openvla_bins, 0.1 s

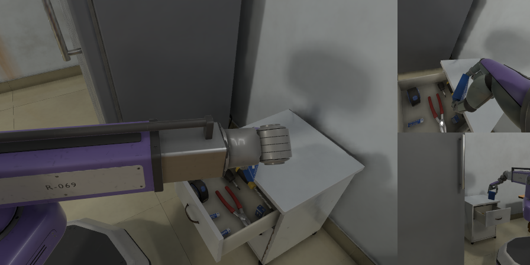R 134 62 729, -17 61 77, 35 -70 62, 36, tips 14 8 123, 15 85 123, 7 32 70, -8 29 65, -17 31 57. Camera 798, 0 -74 -67

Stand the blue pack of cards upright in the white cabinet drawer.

121 141 129 130 123 142 57 128 128 128 128 128 128 128 128 128 128 128 128 128 128 128
